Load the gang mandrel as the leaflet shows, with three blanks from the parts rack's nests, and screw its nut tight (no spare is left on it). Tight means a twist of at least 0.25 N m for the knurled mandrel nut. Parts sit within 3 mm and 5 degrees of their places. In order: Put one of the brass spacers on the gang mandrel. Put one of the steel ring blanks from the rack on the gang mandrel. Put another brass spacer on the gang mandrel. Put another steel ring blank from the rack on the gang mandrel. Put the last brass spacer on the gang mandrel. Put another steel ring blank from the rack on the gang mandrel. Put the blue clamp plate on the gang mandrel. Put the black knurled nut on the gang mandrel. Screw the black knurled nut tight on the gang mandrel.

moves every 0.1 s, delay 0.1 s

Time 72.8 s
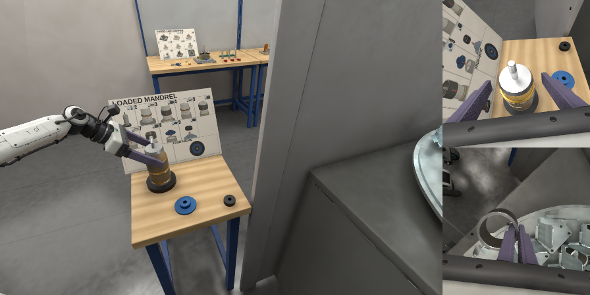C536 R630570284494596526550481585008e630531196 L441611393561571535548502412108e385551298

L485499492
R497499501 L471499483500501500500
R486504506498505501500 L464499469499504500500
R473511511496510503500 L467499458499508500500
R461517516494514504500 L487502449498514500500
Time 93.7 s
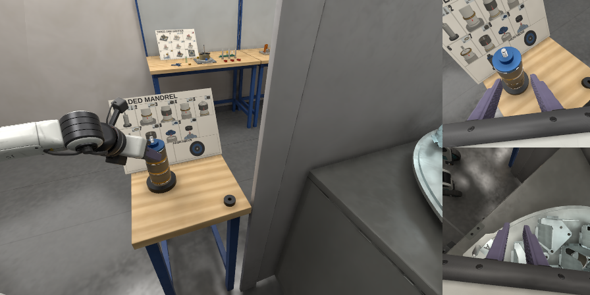C536 R630570284493596526549481585030e630532197 L445599368508579561598506480061e376539287

L550525466481514508500
L553527476481514508500e543543543
L555528486483513508500
L557527495485512507500
L555529503486510506500
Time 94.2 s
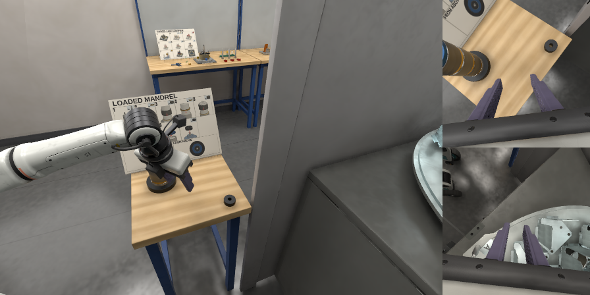C536 R630570284493596525549481585030e630532197 L474613356506595529588509454061e401561309

L551529510487510506500
L547527516488509505500
L544525521490508504500
L539523521492508504500
L534520519493507503500
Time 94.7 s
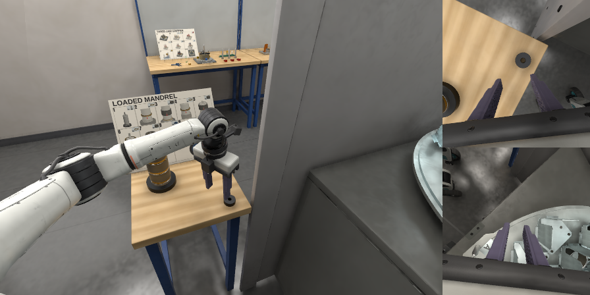C536 R630570284493596525549481585030e630532197 L499627365499600506578505437061e438565320

L523514514496504502500
hold
L500501504
hold
L500501501500500500500
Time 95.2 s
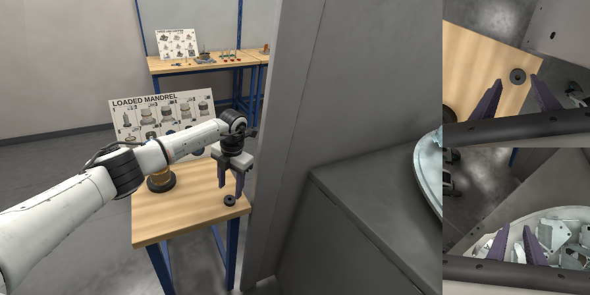C536 R630570284493596526549481585030e630532197 L505631369497600502575504434061e450564320

L500505499
L499512497500500499500
L498520497
L499524497
L500522497
